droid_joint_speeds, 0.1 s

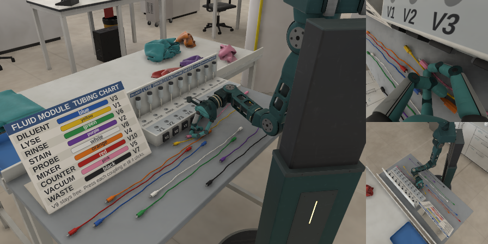R joints -27 4 94 81 -96 97, 265 320 894, -33 55 -77, 40 -65 -64, 15, tips 0 29 107, 9 5 148, -6 3 147. Torso joints 724. Base. Camera -768 463 1625, 84 -8 -54, -10 -99 0

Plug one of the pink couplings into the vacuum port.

[0.02, 0.01, 0.40, 0.05, -0.09, 0.40, 0.89, 0.000, 0.000, 0.000, 0.000, 0.000, 0.000, 0.000, 0.000, 0.000, 0.000, 0.000, 0.000, 0.00]
